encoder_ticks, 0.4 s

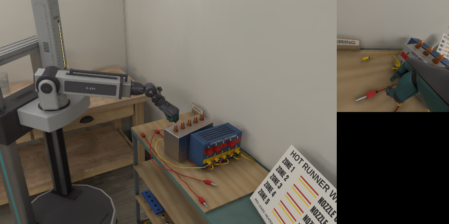R joints -30 82 25 -10 -45 36, 592 309 943, -1 21 -98, 100 4 0, 2, tips 15 32 122, 16 63 122, 6 36 87, -9 31 78, -18 32 70. Torso joints 704. Base. Camera 1206 -1182 1884, -35 80 -48, 92 40 1
1712,2985,25,1934,1537,2457,2,15,32,122,16,63,122,6,36,87,-9,31,78,-18,32,70,704,0,0,2048

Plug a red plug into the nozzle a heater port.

1750,2965,34,2144,1567,2132,2,15,32,122,15,63,123,6,37,87,-9,31,77,-17,32,71,704,0,0,2048
